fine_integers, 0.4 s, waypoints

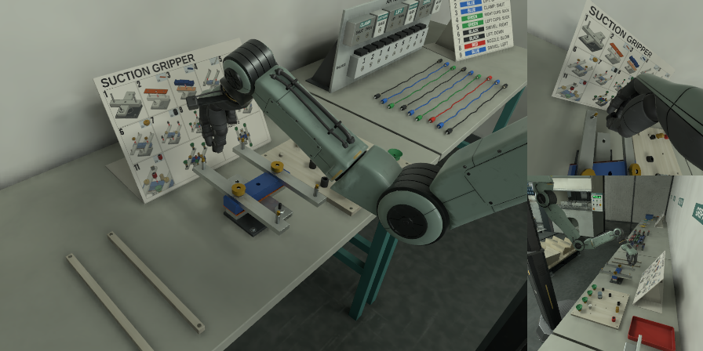R 406 -588 155, -1 -3 -100, 4 -100 3, 8, tips 20 42 148, 31 68 150, 8 70 149, -13 52 68. Base. Camera 611 143 669, -32 -71 -62, -93 36 6
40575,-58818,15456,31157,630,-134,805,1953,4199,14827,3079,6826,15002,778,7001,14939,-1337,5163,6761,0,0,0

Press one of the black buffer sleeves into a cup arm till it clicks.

43573,-59029,14868,31075,1170,-41,0,2139,5839,14279,2879,5915,14712,718,6220,14664,-1332,5082,6808,4,0,4
